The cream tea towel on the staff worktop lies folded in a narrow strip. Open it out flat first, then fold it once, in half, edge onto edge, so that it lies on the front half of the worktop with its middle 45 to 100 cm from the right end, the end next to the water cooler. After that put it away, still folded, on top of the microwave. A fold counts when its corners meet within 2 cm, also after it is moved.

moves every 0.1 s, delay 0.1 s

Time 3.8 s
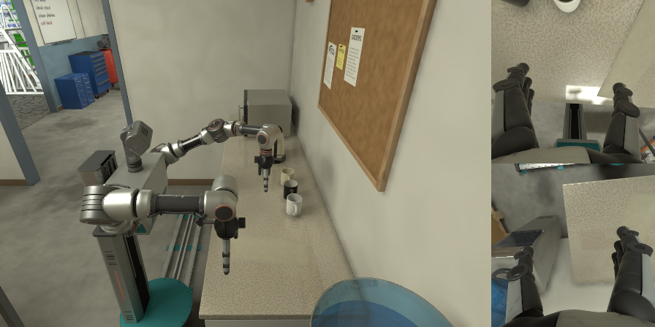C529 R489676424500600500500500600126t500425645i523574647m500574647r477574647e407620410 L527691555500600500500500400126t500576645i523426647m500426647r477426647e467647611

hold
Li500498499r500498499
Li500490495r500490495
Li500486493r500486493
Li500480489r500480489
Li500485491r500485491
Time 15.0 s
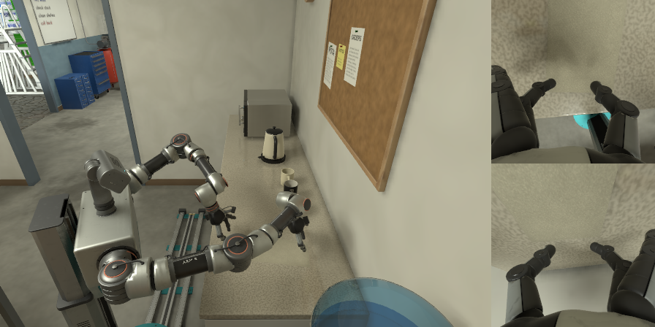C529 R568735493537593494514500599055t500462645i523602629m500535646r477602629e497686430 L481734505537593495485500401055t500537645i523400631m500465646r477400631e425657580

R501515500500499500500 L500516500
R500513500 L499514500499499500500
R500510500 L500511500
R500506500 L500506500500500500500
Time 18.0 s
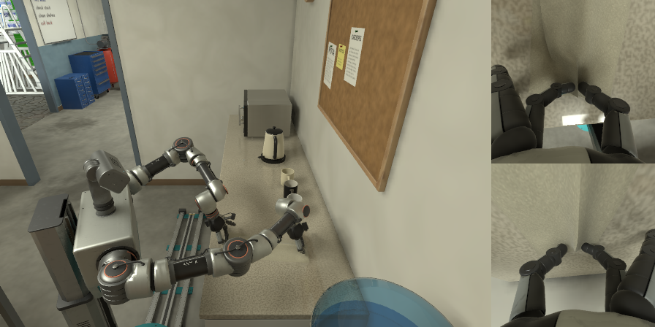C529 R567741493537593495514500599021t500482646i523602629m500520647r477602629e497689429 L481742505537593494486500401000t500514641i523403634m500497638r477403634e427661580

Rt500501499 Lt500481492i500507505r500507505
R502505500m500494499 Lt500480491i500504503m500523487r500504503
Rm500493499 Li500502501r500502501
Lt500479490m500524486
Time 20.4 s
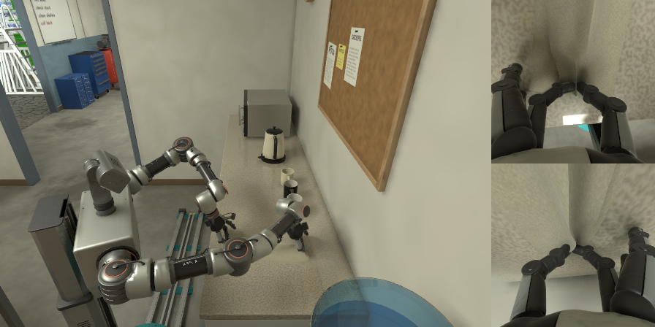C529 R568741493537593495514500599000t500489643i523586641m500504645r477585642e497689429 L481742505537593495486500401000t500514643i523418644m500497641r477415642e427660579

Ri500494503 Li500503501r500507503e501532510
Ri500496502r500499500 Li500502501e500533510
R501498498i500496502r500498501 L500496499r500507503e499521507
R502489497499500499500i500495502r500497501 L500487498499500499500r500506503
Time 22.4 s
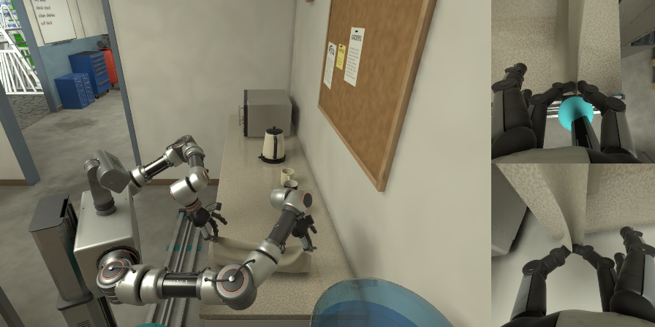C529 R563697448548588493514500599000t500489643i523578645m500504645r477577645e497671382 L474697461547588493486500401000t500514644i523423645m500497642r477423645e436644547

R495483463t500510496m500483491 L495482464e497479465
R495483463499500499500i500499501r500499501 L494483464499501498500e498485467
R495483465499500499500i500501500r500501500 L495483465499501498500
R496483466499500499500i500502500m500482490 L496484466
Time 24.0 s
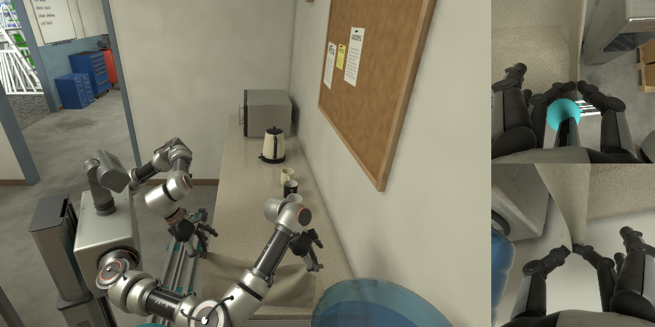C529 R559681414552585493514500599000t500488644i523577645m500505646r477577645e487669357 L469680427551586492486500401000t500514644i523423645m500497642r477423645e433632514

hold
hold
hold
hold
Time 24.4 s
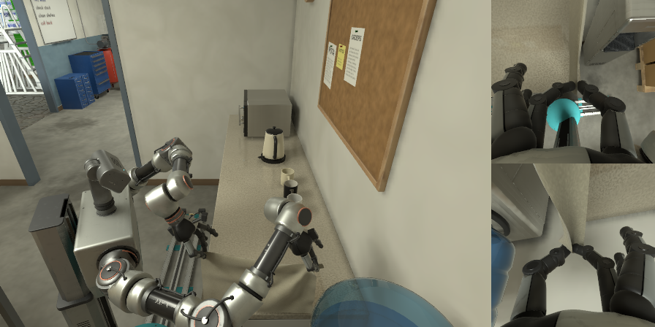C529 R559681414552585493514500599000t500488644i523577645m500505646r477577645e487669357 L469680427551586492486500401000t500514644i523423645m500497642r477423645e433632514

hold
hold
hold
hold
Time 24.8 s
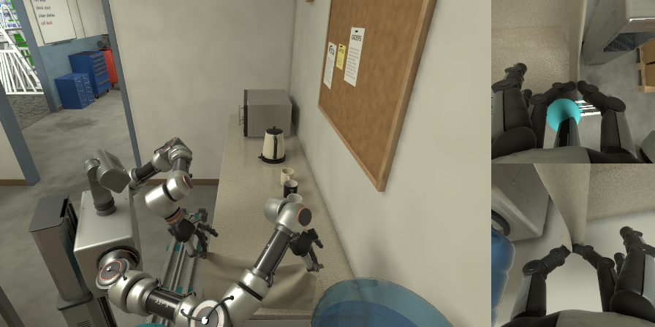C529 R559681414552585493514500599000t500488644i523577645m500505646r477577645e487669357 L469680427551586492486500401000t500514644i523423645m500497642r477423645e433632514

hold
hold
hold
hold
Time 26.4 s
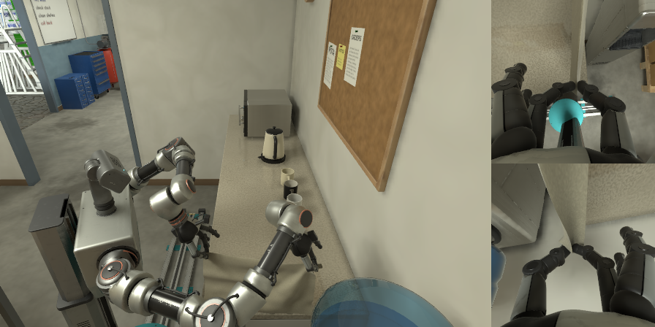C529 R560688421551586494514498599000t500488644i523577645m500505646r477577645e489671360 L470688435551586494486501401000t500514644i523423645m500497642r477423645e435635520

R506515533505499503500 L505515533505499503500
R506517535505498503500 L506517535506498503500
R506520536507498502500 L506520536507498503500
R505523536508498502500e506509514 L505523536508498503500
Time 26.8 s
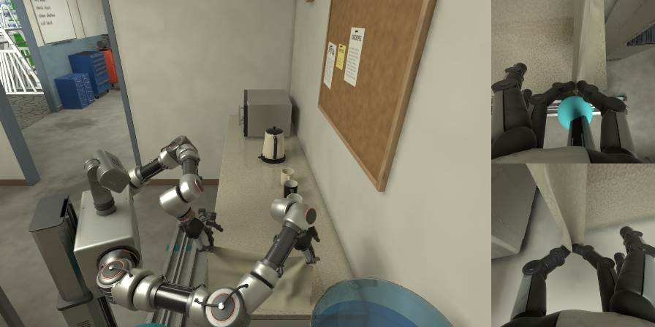C529 R563695436547588502512492599000t500488644i523577645m500505646r477577645e493673369 L472695450547588502488508401000t500514644i523423645m500497642r477423645e436637530

R505525535509497501500t500512495m500480489e506512513 L505525535509498502500
R505526533510497500500t500515493m500476486r500501500 L505526534510497501500t500486494i500499500m500513494
R505526531511498500500t500517491m500473483 L505526531511497500500t500487495i500501500m500512495r500501500
R505525529511498500500t500520490m500469480 L505525528511498500500t500486494i500501500m500513494
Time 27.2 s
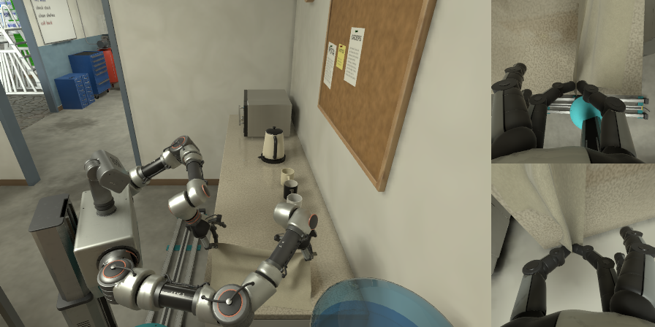C529 R565706452545588515509478597000t500488644i523577645m500504646r477578645e496679375 L474706465545588515491521403000t500514644i523422645m500497642r477423645e437640537

R505525526510497500500t500522488m500466476 L504524527510498500500t500483492i500500499m500517491r500499500
R504523525509497500500t500525486m500464473 L504523526509497500500t500484493i500499500m500516492r500500501
R503522524509498500500 L504522524509497500500t500487494i500500501m500512494
R503521523509498499500t500520490i500499501m500470480r500498501 L503521522508498500500t500488495m500510496
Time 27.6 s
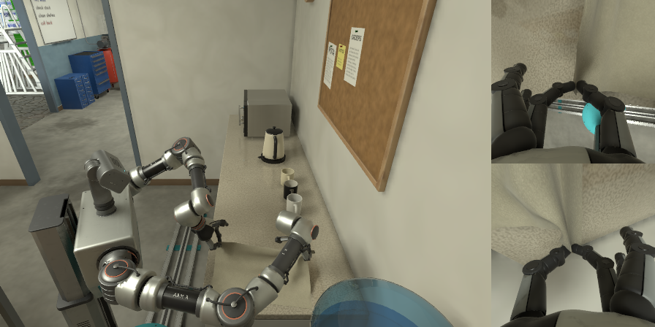C529 R567717464544585529506465593000t500489644i523577645m500504645r477578645e497687378 L476717477544585529494535407000t500514644i523423645m500497642r477422645e438642538

R504520521508498499500t500514493i500497502m500478487r500496502 L503520521508498500500i500501500
R503519520508498500500t500511496i500498501m500483491r500497501 L503519521508498500500i500500499r500500499
R503518519507498500500i500499500r500499500 L503517519507499500500i500499499
R503517518507499499500t500511495i500501499r500501499 L503517518506499500500m500511495r500499499
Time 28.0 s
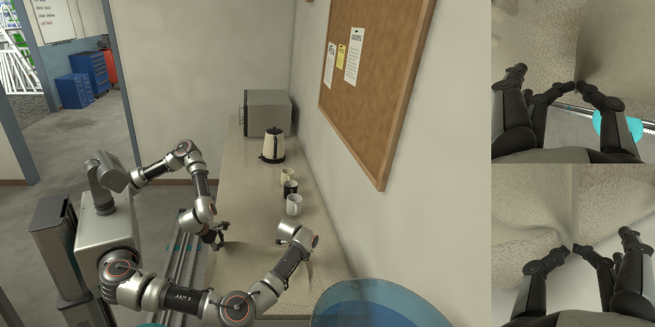C529 R568726474543580541503453588000t500488644i523575646m500504646r477575646e498696382 L478726488543580541497547412000t500514644i523423645m500497643r477424645e439646538

R502517516506499499500t500512495m500482490r500502499 L502517515505499500500
R502518512504499500500i500502500 L502518512504499500500
R501519505500499500500 L501519505501499501500
R500519499498500500500i500501500r500501500 L500519499498500501500
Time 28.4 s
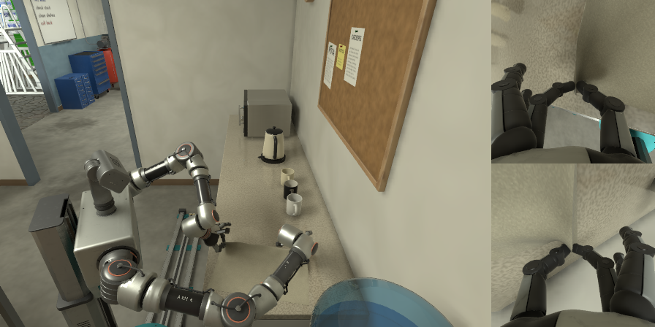C529 R569733479542578546502448585000t500488645i523577645m500504646r477576645e498700384 L478733493542578546498552415000t500514644i523423645m500497643r477423645e441648538

R500517497496501501500 L499517496496501501500
R500513497495501501500 L499513497495501501500
R500507500494501501500 L499507499494501501500
R500503501493502501500 L500502501493501501500
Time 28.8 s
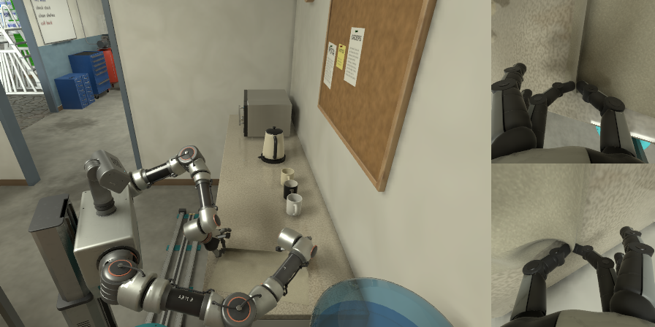C529 R569740478542582540503455589000t500488644i523578645m500504646r477577645e498701387 L478740491541582540496546411000t500514644i523423645m500497643r477423645e442653541

R500501501493502501500 L500501502493501501500
R499501501493501502500 L500501501493502501500
R500501500493501502500 L500501500492502501500
R501501501492502501500 L500501501492501501500
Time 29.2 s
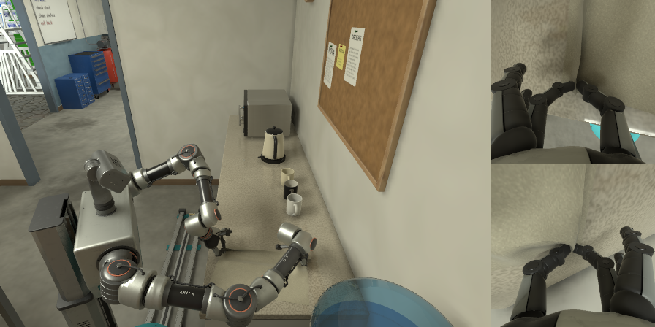C529 R569740478541586530506464593000t500488644i523578645m500504646r477577645e499698392 L478740492541586530493535407000t500514644i523423645m500497643r477423645e441655548

R500502501492502501500 L500501502493501502500
R500502501492501501500t500513494m500480489 L500502502493502502500
R501502501492501501500m500479488 L501502501492502501500t500487494m500513494
R501502501492502502500t500516492m500475485 L500502501492501501500t500484493m500517492
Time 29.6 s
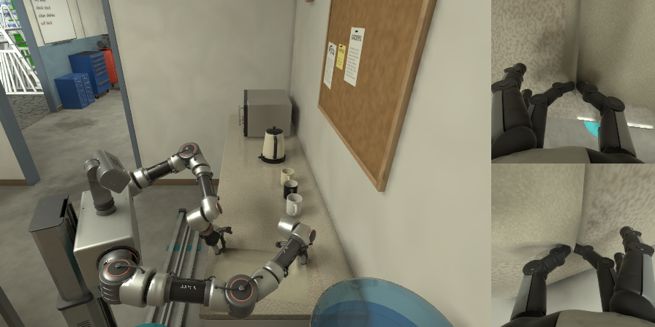C529 R569741479540589521508474596000t500488644i523578645m500504646r477577645e500696396 L478741492540589520491526404000t500514644i523423645m500496643r477423645e440656554

R501503501492502502500t500518491m500472482 L500502501492501502500t500481491m500520489
R500503501492502501500t500520490m500470480 L501503501492502502500t500479489m500524486
R500503501492502501500t500522488m500467477 L501503501492502501500t500476487m500527483e494506517
R501504502492501502500t500524486m500464473 L501503501492502501500t500474486m500530480
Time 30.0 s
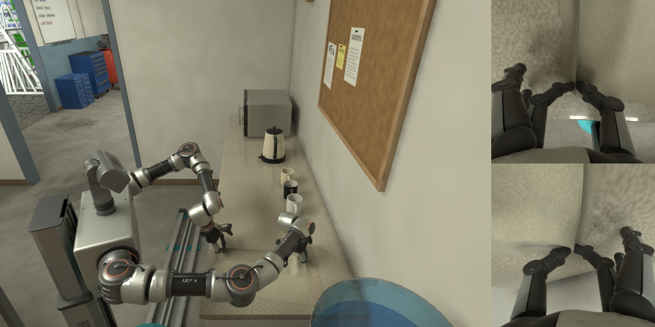C529 R569741479539592507512487598000t500489644i523578645m500504646r477577645e500692406 L478741492539592507488512401000t500513644i523423645m500497643r477423645e436660564

R501504501492501502500t500525486m500463473 L501503501492502502500
R501504501493502501500t500524486 L501503501493501501500
R501503501496501500500 L500503501
L500503500499500501500
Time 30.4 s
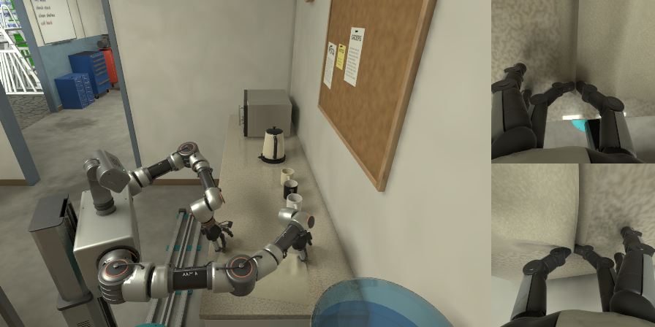C529 R569741479537593498514496599000t500489644i523578645m500504646r477577645e500690411 L478741493538593498487503401000t500513644i523423645m500497643r477422645e434662569

L501503500
hold
Rt500523487m500464474r500501500 Lt500475486
R501503503t500511494i500505498m500479486r500507497 L501503503499500500500t500487493i500493497m500516491r500497498
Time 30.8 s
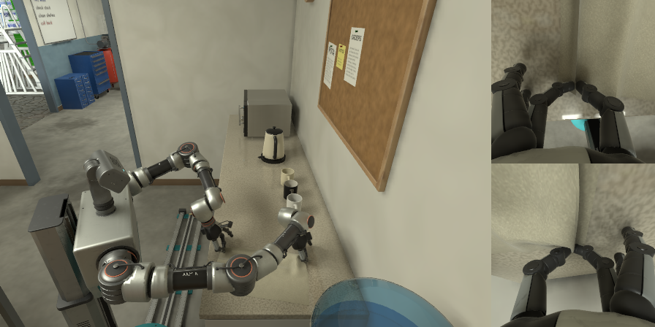C529 R569741479537593498514496599000t500489644i523579645m500504646r477577645e500690412 L478741492537593498486503401000t500513644i523423645m500496643r477422644e434663570

R502503506498500500500t500486501i500510494m500512500r500515491 L501503506t500513500i500483491m500485503r500489495
R503503508t500473502i500516490m500537501r500519488 L500503508499501500500t500530501i500478486m500462504r500484491
R504503508t500465501i500513491m500541501r500515490 L500503509t500531501i500482487m500457504r500485490
R504503506499500501500t500465500i500513491m500531500r500512491 L500503507499500501500t500534500m500470501r500487491
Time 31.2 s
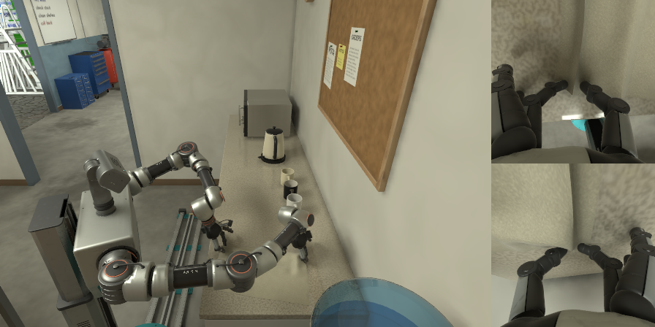C529 R569741481537593497514498599028t500478644i523591638m500523647r477594636e500690415 L478741495537593496486502401031t500525644i523405635m500476647r477410638e433663572

R503504505499501501500t500469498m500516499 L500503505499500501500t500528498m500488499r500491493
R504504505499501500500t500477498i500506495m500504500 L501503506t500523498m500497500r500494495
R503503506t500485498 L500503507500500500500
R503503507t500503501m500502501 L501502508499500500500t500497501m500497501
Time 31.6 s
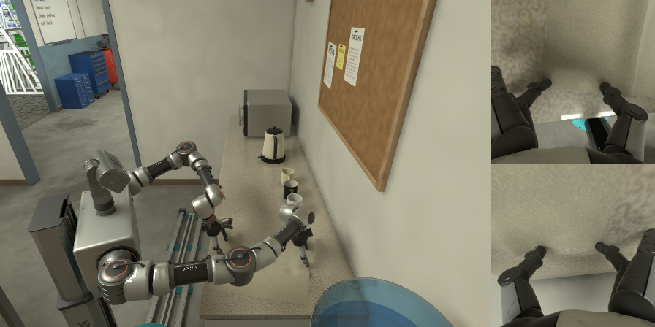C529 R570742483537593495515500599081t500444643i523601630m500543646r477602630e499689420 L478742497537593495486500401079t500555644i523398629m500458646r477401632e431664575

R503503508t500510502 L502503508t500490502r500497498
R502503508t500512502m500504501 L502503508t500489502m500496501
R502503508m500505501 L502503507m500495501r500496496
R502503508 L502503507t500496500m500494501r500498498
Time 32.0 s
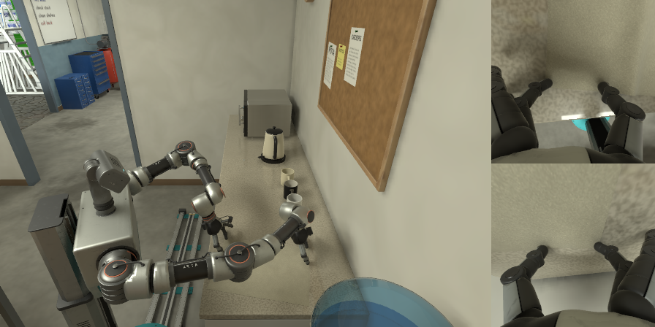C529 R571741486537593495515500599073t500451645i523602629m500542646r477602630e498689424 L478742500537593494485500401072t500549645i523398629m500459646r477399631e429665578

R502503508t500499500m500500501 L502503508
R502504507t500503500i500498502m500492500r500498501 L502503509m500494500
R502504508t500507500i500495504m500486499r500494505 L502503508m500494500
R502504508i500494505m500489499r500494505 L502503508m500494500
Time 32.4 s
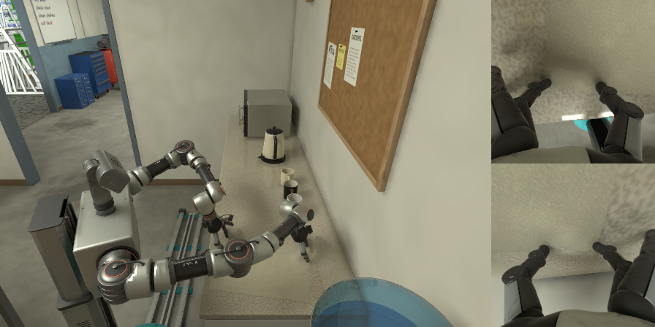C529 R571741489537593495515500599065t500453645i523601631m500536646r477600631e497688429 L478742503537593494485500401072t500546645i523398629m500456647r477398629e427665581

R502503507i500494505m500493500r500494505 L502503508
R502503507t500506500i500494505m500497500r500494505 L502503508
R502503508i500493505r500494504 L502503507
R501503509t500505500i500496503r500498502 L502503507
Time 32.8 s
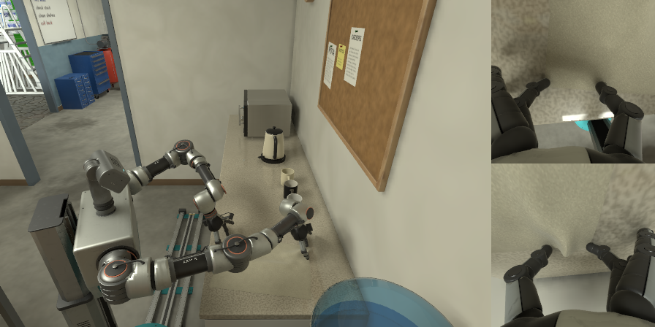C529 R572742492537593494515500599053t500457645i523593637m500528646r477593637e495688434 L479742506537593494485500401073t500546645i523398629m500455646r477398629e426665583

R501503508i500499500r500501499 L502503508
R502503508i500503498r500503498 L502503508
R502503508i500505496r500505496 L502503507
Ri500505496m500501501r500507494 L501503505
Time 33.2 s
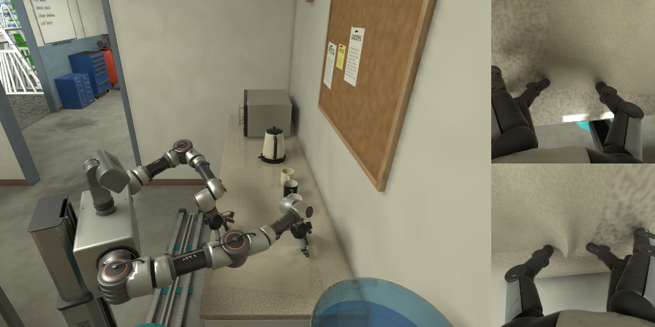C529 R572741495537593494515501599052t500459645i523594636m500528646r477593637e493687438 L479742509537593494485500401073t500546645i523398629m500455646r477398629e424666585

Ri500504497r500507494 Lm500497501
Ri500503498
Ri500503498r500505496 L501503501
R501502501 L501501501
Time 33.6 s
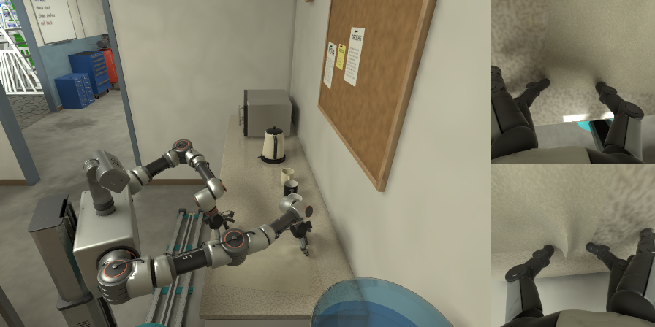C529 R572741495537593494515500599051t500460645i523598633m500528646r477596635e493687439 L479742509537593495485500401073t500546645i523398629m500455647r477398629e424666585

R502493501502499500500i500501499r500505496 L501493501502499500500
R501481501504499500500t500502500i500501499 L501481501504499500500m500498500e500483493
R499470498505498500500t500502500i500503497m500507500r500503497 L502470499504498500500m500502499e499476491
R496463495505496500500t500496500m500512500 L503464498504496500500
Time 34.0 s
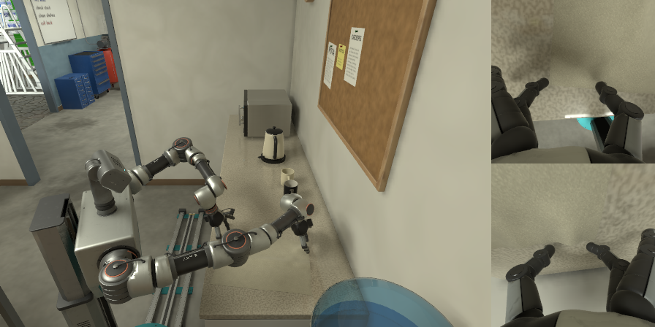C529 R572736496537593498513497599050t500461645i523600632m500529647r477601631e494685436 L480736510537593498487504401075t500546645i523398629m500453647r477398629e424662583

R490463491502492501500t500493500m500514500 L508463499501492501500m500502500
R485466486498487502500r500503497 L514466500498488503500m500501500
R482470483495485503500 L518470500496485504500
R480473482494484504500 L519474500495484504500
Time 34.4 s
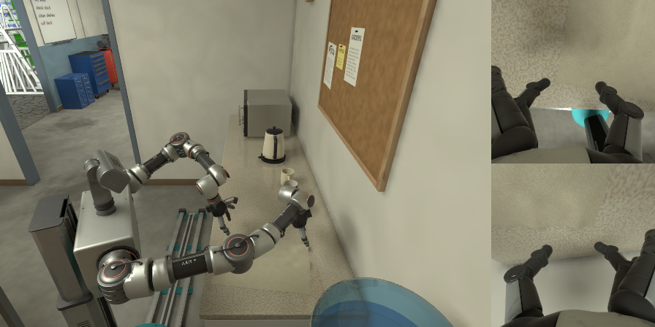C529 R567721491536593504499496600069t500456645i523602629m500543647r477600632e498680424 L484721509534594503501503400073t500546645i523398629m500455647r477398629e424654580

R479476481494483505500 L519476500494483503500
R479478481494483505500 L519478500494483503500
R479483481494483505500 L520482500494483504500
R479489481494483505500 L520489500495483504500
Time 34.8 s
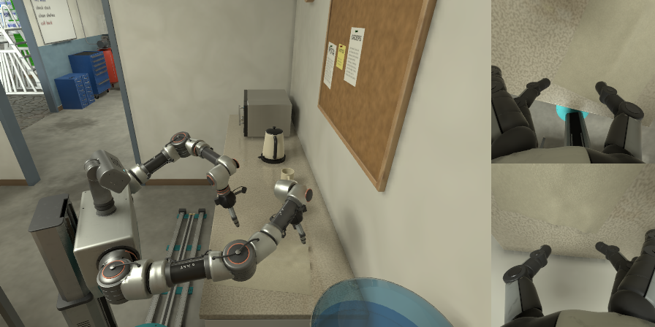C529 R557710482528596503471505596071t500455645i523602629m500544647r477600632e500675410 L493710509527596502529494405072t500546645i523398629m500456647r477398629e427651574

R479496481494482505500 L520496500495483504500
R478500480495482505500 L520501500495482503500
R478504480495482505500 L520504501496482503500
R479506480495482505500 L520506500496482504500
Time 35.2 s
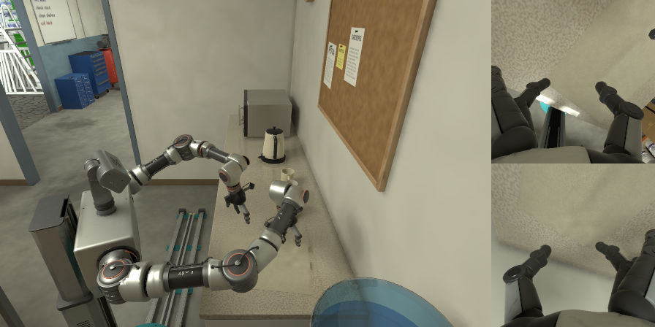C529 R549708474523597503449509586071t500455645i523602629m500544647r477600632e500675403 L501709509521598502551490415072t500546645i523398629m500456647r477398629e430652569

R479508480495482505500 L520506500496482504500
R479508480496482505500 L520506500497482504500
R478507480497482506500 L519506500497482504500
R478506481497482506500 L519507500497482504500
